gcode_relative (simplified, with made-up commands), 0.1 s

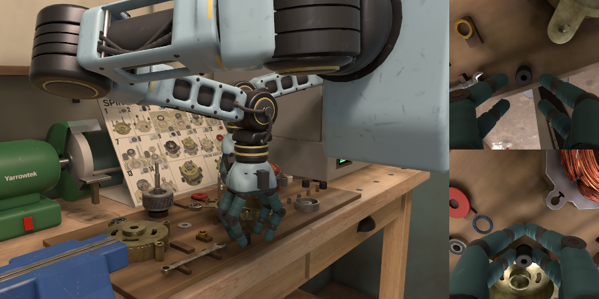R 474 -139 56, 0 1 -100, -63 -78 0, 0, tips 19 -6 130, 19 8 130, -19 16 131, -19 -16 131. L 292 41 42, 0 0 -100, -36 -93 0, 35, tips 19 25 131, 19 -26 131, -19 -26 131, -19 26 131. Base. Camera -135 573 318, 67 -72 -18, -74 -68 0

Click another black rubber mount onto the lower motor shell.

T2 G91 G1 X-0.4 Y0.0 Z-0.4 A0.0 B0.0 C0.0 S26.4
T2 M100 (thumb) 0.0 -1.7 0.0
T2 M100 (index) 0.0 1.6 0.0
T2 M100 (middle) 0.0 1.6 0.0
T2 M100 (ring) 0.0 -1.6 0.0
